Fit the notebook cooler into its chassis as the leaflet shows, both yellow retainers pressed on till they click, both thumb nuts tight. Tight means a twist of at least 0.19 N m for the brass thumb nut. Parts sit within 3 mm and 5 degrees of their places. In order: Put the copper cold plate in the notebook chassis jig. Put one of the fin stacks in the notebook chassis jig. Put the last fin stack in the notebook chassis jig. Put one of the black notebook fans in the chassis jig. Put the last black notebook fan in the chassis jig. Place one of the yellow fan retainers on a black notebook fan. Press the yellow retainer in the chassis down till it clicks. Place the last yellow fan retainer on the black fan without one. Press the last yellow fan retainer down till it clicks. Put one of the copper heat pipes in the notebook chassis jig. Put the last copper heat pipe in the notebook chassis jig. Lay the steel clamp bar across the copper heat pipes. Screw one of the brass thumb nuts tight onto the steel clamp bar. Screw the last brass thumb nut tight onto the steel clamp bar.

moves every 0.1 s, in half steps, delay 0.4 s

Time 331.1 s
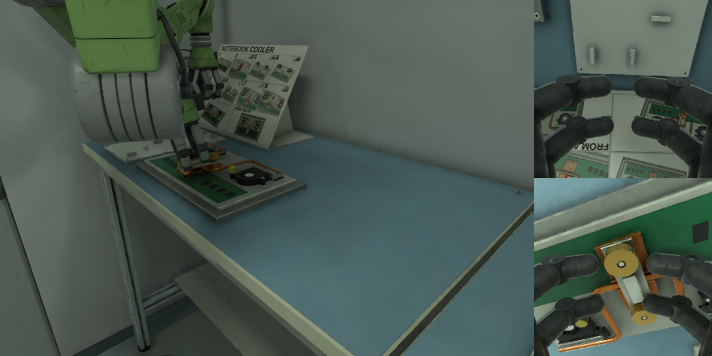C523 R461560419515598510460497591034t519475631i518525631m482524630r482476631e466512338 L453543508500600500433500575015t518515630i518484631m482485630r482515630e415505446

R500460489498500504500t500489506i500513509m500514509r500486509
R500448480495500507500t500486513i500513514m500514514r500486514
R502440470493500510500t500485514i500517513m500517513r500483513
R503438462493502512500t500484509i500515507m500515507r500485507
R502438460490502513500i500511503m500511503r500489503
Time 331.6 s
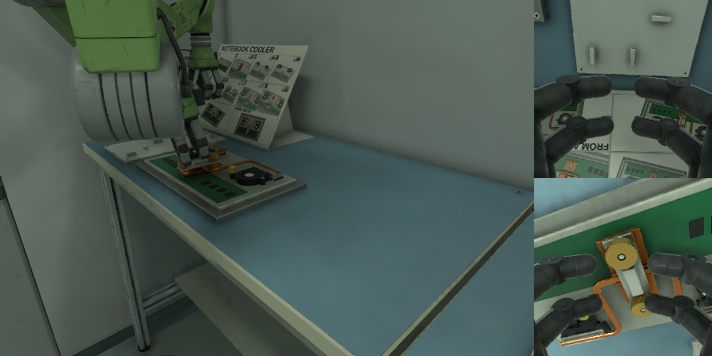C523 R461556418515598510459497591039t519472631i518527631m482527631r482473631e466511338 L453543508500600500433500575015t518515630i518484631m482485630r482515630e415505446

R502448466491500511500
R501458472492500508500t499497500
R501474478493500506500
R501484487
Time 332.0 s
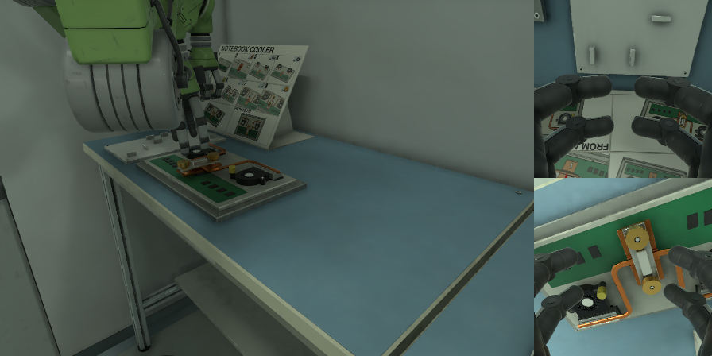C523 R461544413508600506460497592077t519454646i518547646m482547646r482453646e466508337 L453543508500600500433500575015t518515630i518484631m482485630r482515630e415505446

R501492494499500502500
hold
hold
hold
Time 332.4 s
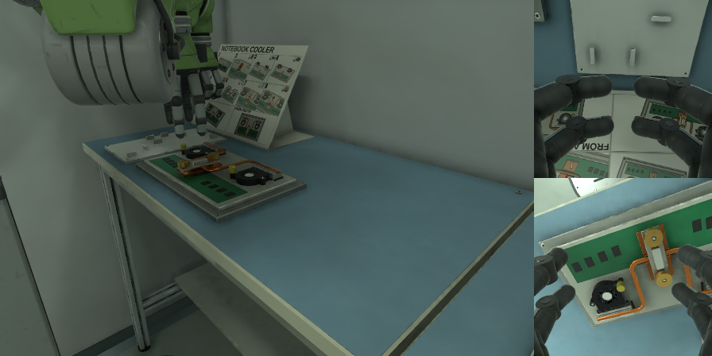C523 R461535407501600501460499592090t518447647i518553647m482553647r482447647e465501335 L453543507500600500433500574015t518515630i518484631m482485630r482515630e415505446

hold
Rt500499500i500501500m500501500r500499500
Rt500494501i500507501m500507501r500494501
Rt500487501i500514501m500514501r500486501
Rt500483500i500518500m500518500r500482500
Rt500485499i500514499m500514499r500485499
Rt500492499i500508499m500508499r500492499
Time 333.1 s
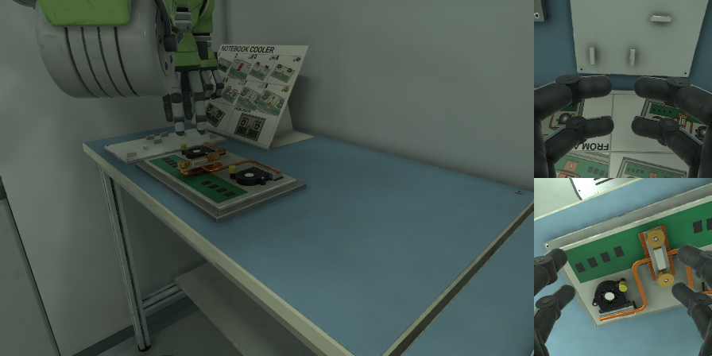C523 R461534406500600501460500592090t518447647i518553647m482553647r482447647e465500334 L453543507500600500433500575015t518515630i518484631m482485630r482515630e415505446

hold
hold
hold
R497502501500492500500t501509500i500494500m500494500r500506500
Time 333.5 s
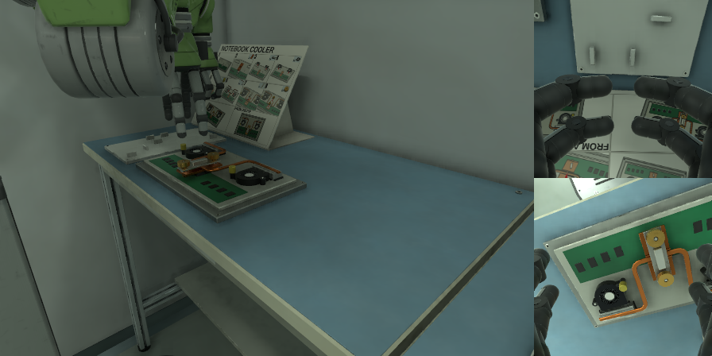C523 R461534406500600500460500592126t518429647i518571647m482571647r482429647e465500334 L453543508500600500433500575015t518515630i518484631m482485630r482515630e415505446

R498504506500482500500t501513500i500488500m500488500r500511500e500496504
R496508514500468500500i500488500m500488500r500512500
R494512519500454500500t500508500i500489500m500489500r500511500
R491516525500440500500t500506500i500489500m500489500r500511500
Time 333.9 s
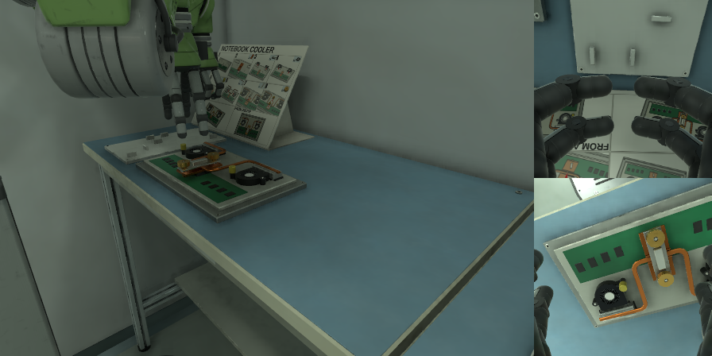C523 R461534406500600500460500592126t518426647i518574646m482574646r482426647e465500334 L453543507500600500433500575015t518515630i518484631m482485630r482515630e415505446

R491516531500434500500i500489500m500488500r500511500
R491518531500430500500t500505500i500489500m500489500r500511500
R491518531502430501500t500506500i500489500m500488500r500511500
R491518531502430501500t500508500i500489500m500488500r500511500
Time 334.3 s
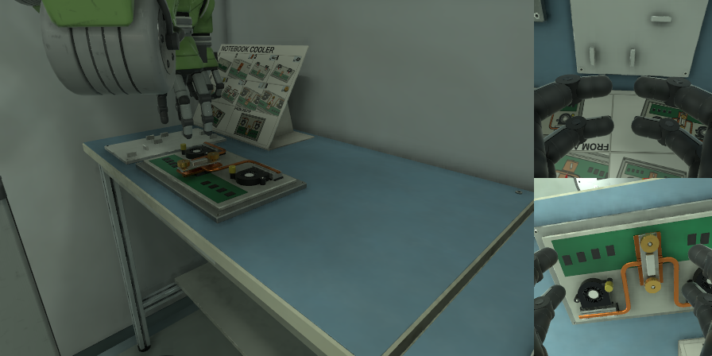C523 R461536409500600500440500580105t519439647i518561647m482561647r482439647e465500337 L453543507500600500433500574015t518515630i518484631m482485630r482515630e415505446

R492516529502432501500t500508500i500488500m500488500r500511500
R492516529503432499500t500509500i500488500m500488500r500512500
R492518529503430499500t500509500i500488500m500488500r500512500
R492518529500430500500t500509500i500488500m500488500r500512500
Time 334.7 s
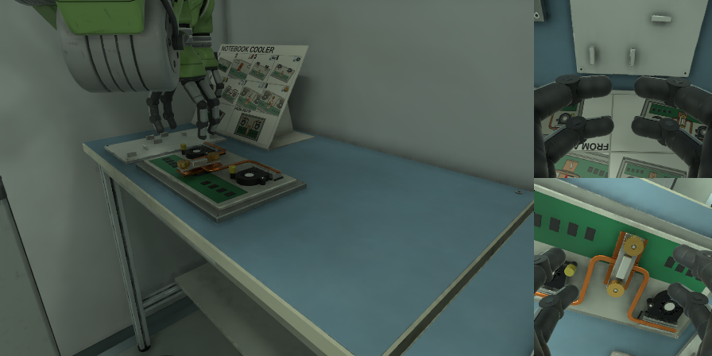C523 R459540416500600499409500541085t519446647i518548647m482547647r482452647e465500343 L453543508500600500433500575015t518515630i518484631m482485630r482515630e415505446

R493518532500432500500t500510500i500488500m500488500r500512500
R494520530502436501500t500512500i500487500m500487500r500513500
R494522524502444501500t500512500i500493500m500494500r500511500
R495524517502456501500t500513500i500494500m500494500r500506500
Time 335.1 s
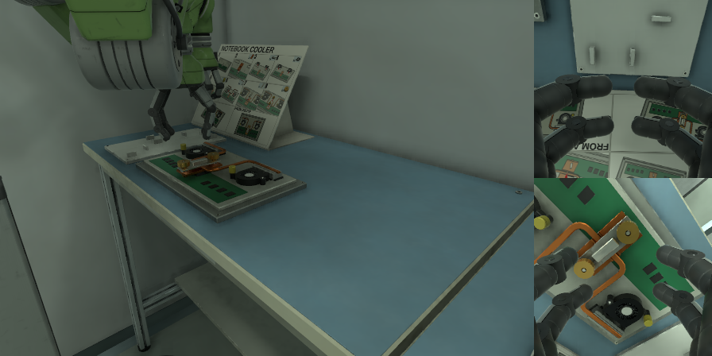C523 R457544423500600500400500490061t519457647i518534647m482533647r482465647e464500349 L453543508500600500433500574015t518515630i518484631m482485630r482515630e415505446

R495526511502470501500t500513500i500496500r500504500
R497524503503484499500t500506498i500488497m500488497r500511497
R498518499t500502500i500498500m500499500r500501500
Rt500502500m500501500
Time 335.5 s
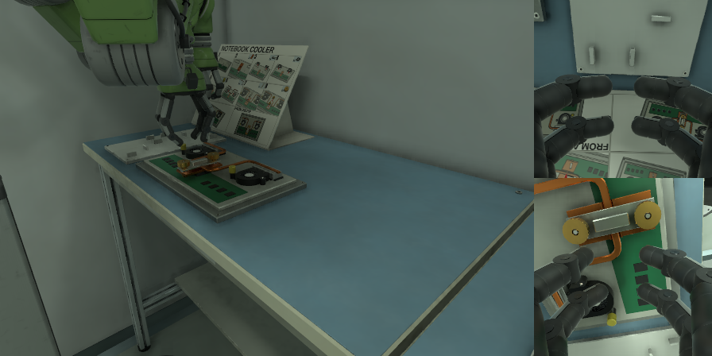C523 R456549430500600499416499446034t519471647i518520647m482520647r482480647e464500354 L453543508500600500433500574015t518515630i518484631m482485630r482515630e415505446

R502502496i500504501r500496501
hold
hold
R499504497
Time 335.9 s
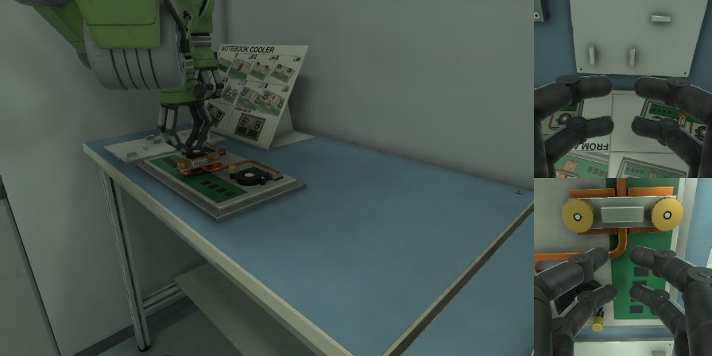C523 R455554431500600500425500434015t519481646i518512646m482512646r482488646e464501355 L453543508500600500433500575015t518515630i518484631m482485630r482515630e414505446

R499512497
R499518497
R499522497
R499522497
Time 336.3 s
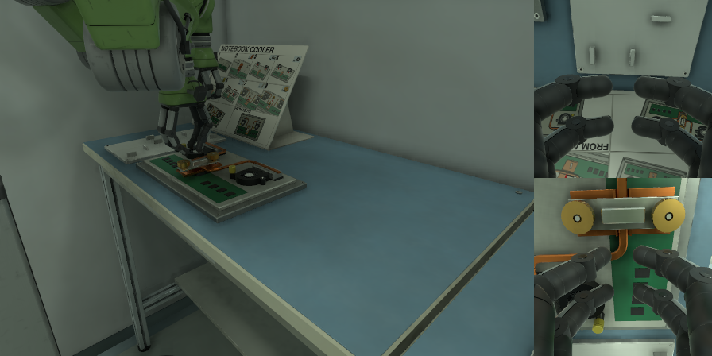C523 R455554431500600500425500434017t519483647i518516647m482516647r482484647e464502355 L453543508500600500433500574015t518515630i518484631m482485630r482515630e414505446

R501518498
R499512497
R499506497
Re499482502
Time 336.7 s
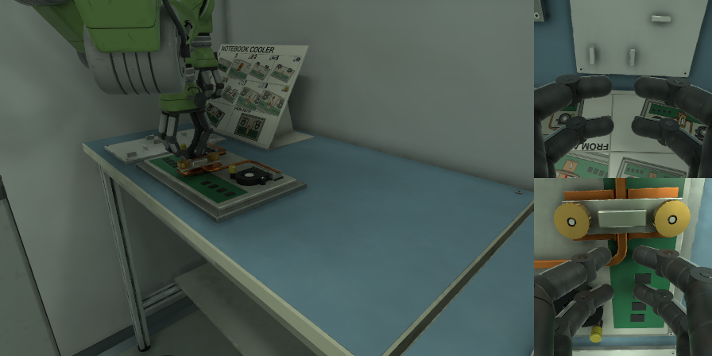C523 R455558431500600500425500434017t519483647i518516647m482517647r482484647e464503355 L453543508500600500433500574015t518515630i518484631m482485630r482515630e414505446

Re501482503
hold
Rt500503500i500497500m500497500r500503500
Rt500505500i500495500m500495500r500505500
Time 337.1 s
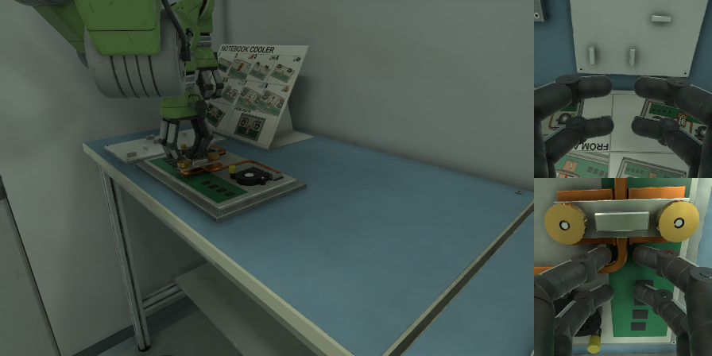C523 R455561431500600500425500434017t519483647i518516647m482517647r482484647e464503355 L453543508500600500433500575015t518515630i518484631m482485630r482515630e414505446

Rt500505500i500495500r500505500
Rt500505500i500495500m500495500r500505500
Rt500505500i500495500m500495500r500505500
Rt500503500i500494500m500495500r500505500
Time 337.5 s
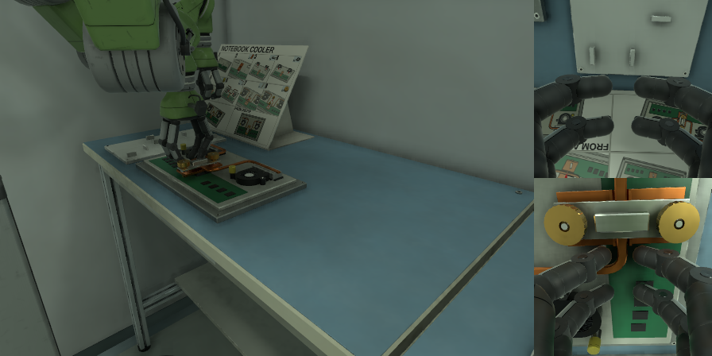C523 R455561431500600500425500434016t519484647i518516647m482516647r482484647e464502355 L453543508500600500433500574015t518515630i518484631m482485630r482515630e414505446

Rt500500499i500500499m500495500r500506500
Rt500503499i500497499m500499500r500502500
Rt500510496i500487494m500491495r500510495
R498500499t500516493i500478489m500481489r500519489
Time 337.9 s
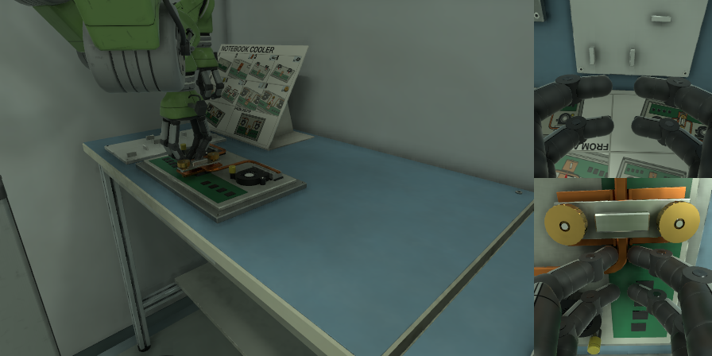C523 R455561431500600500425500434006t519489647i518511647m482510647r482490647e464502355 L453543508500600500433500574015t518515630i518484631m482485630r482515630e414505446

Rt500520490i500472485m500476486r500524485
R498500499
hold
R498498499
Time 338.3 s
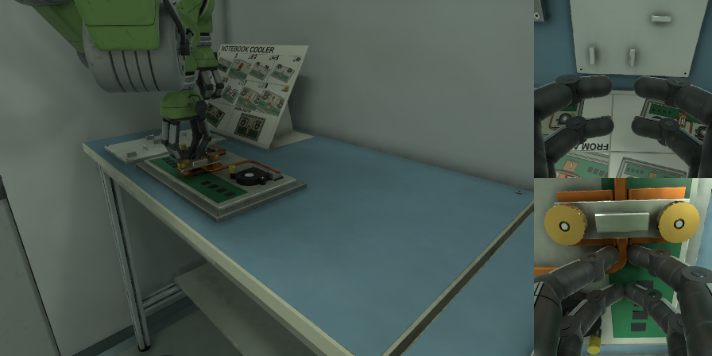C523 R455561431500600500425500434004t519490647i518511647m482507646r482494647e464502355 L453543508500600500433500574015t518515630i518484631m482485630r482515630e414505446

R498498499
hold
hold
Rt500510496i500486494m500488494r500512494
Rt500499500i500499500m500499500r500501500
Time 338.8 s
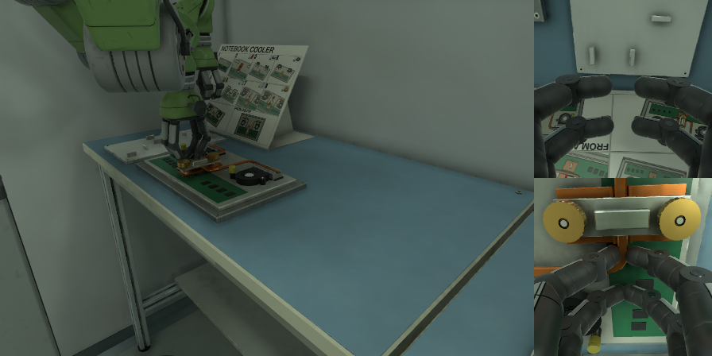C523 R455561432500600500424500434002t519492647i518510647m482506645r482496645e464502355 L453543508500600500433500575015t518515630i518484631m482485630r482515630e414505446

Ri500501500m500501500r500499500
Rt500499500i500501500m500502500r500499500
Rt500499499i500502499m500502499r500498499
Rt500498499i500502499m500502499r500498499
Rt500493499i500507499m500507500r500492500
Rt499495500i500505500m500507501r500492501
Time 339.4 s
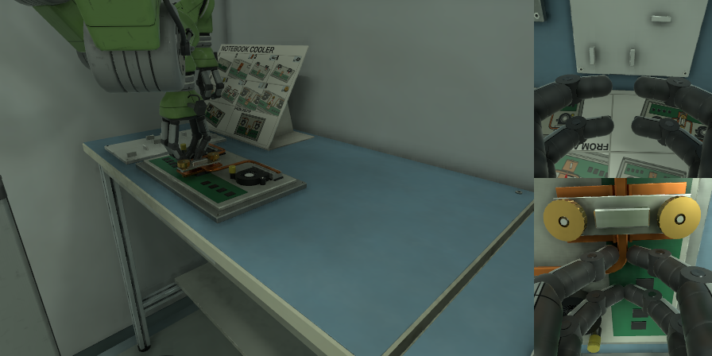C523 R455561432500600500425500434006t519489647i518511647m482507646r482494646e464502355 L453543508500600500433500574015t518515630i518484631m482485630r482515630e414505446

Ri500503500r500493501
Rm500503501r500496501
R499496497
R499490497
R499478497
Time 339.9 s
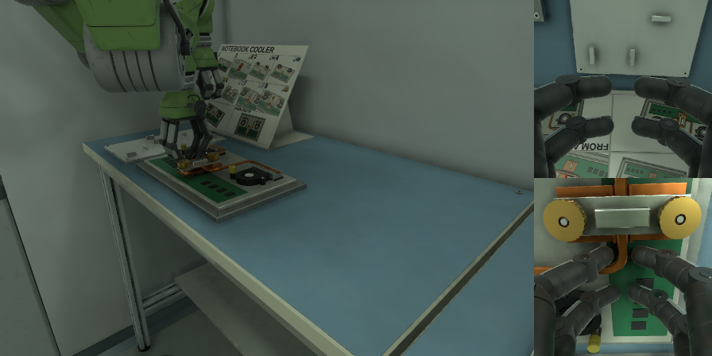C523 R455561432500600500425500434016t519484646i518516646m482513645r482488646e464502355 L453543508500600500433500574015t518515630i518484631m482485630r482515630e414505446

R501464498m500501500
R508454491t500494500i500506500m500507500r500494500
R520446478t500489500i500511500m500512500r500488500
R532442462t500484500i500516500m500516500r500483500
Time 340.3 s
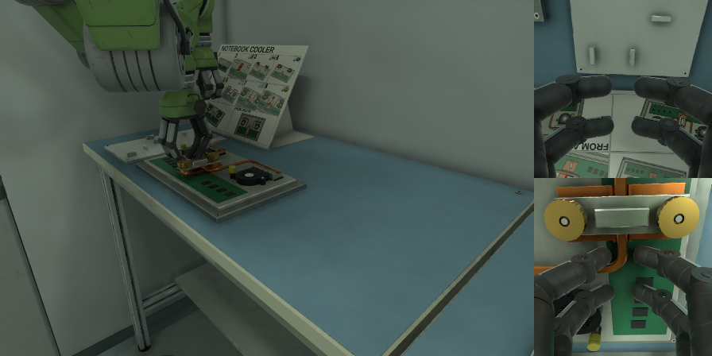C523 R455560432500600500425500434017t518483646i518517646m482516646r482484647e464502355 L453543508500600500433500574015t518515630i518484631m482485630r482515630e414505446

R543436451t500483500i500518500m500518500r500481500
R546438448t500482500i500519500m500519500r500481500
R546444448t500482500i500519500m500519500r500481500
R541454457t500482500i500519500m500519500r500481500
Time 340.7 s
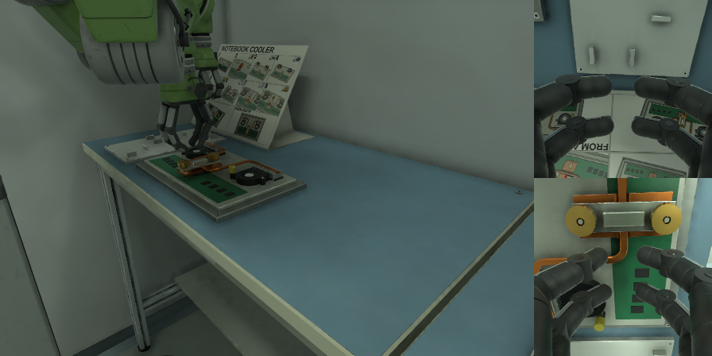C523 R457551430500600501425501434027t518478647i518521646m482521646r482479647e464499353 L453543508500600500433500575015t518515630i518484631m482485630r482515630e414505446

R533462464t500482500i500519500m500519500r500481500
R522474475t500482500i500519500m500519500r500481500
R514484482t500482500i500519500m500519500r500482500
R507490488498502499500i500514499m500514499r500486499
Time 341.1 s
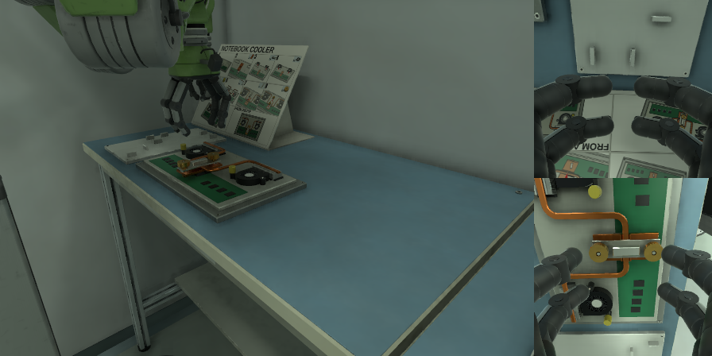C523 R466538420500600501424501434070t518456647i518543647m482542647r482457647e464493344 L453543507500600500433500575015t518515630i518484631m482485630r482515630e414505446

hold
Rt500497500i500502500e499488502
Rt500499500m500501500
hold
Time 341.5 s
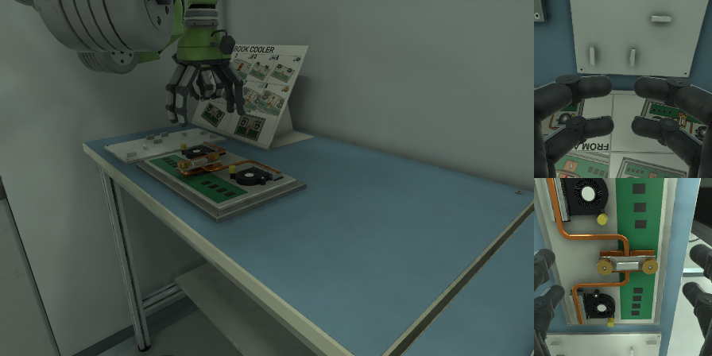C523 R472532414500600501425500434118t518433647i518567647m482566647r482433647e464490340 L453543507500600500433500574015t518515630i518484631m482485630r482515630e415505446

hold
hold
hold
hold
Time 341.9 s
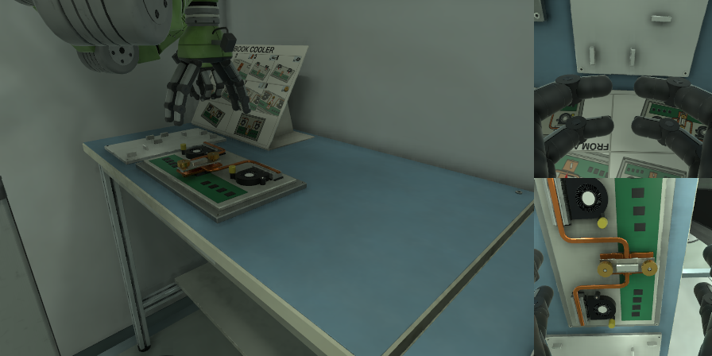C523 R472532414500600500424500435126t518426647i518574646m482574646r482426646e463488340 L453543507500600500433500574015t518515630i518484631m482485630r482515630e415505446

hold
hold
hold
hold
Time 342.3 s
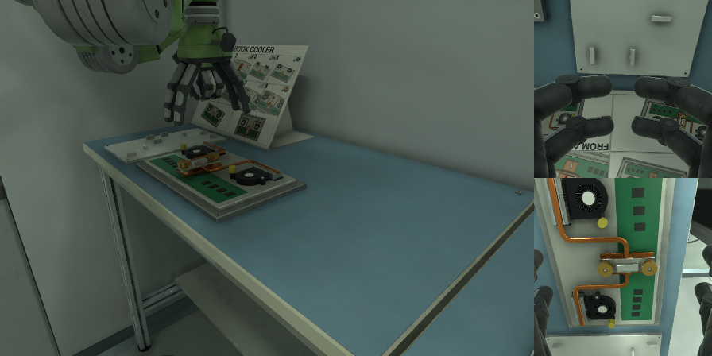C523 R472532414500600500424500435126t518426647i518574647m482574646r482426646e464488340 L453543507500600500433500575015t518515630i518484631m482485630r482515630e415505446

hold
hold
hold
hold
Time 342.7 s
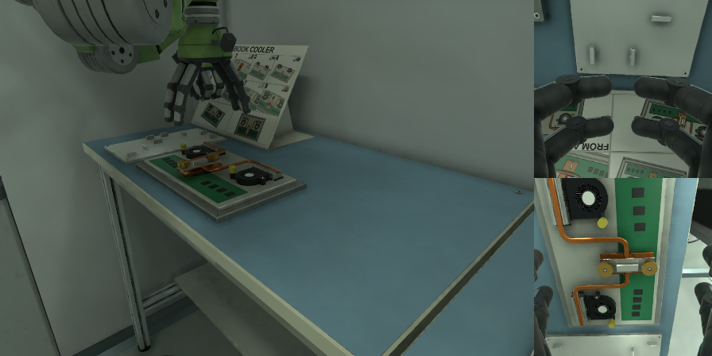C523 R472532414500600500424500435126t518426647i518574647m482574646r482426646e464488340 L453543507500600500433500575015t518515630i518484631m482485630r482515630e415505446

done
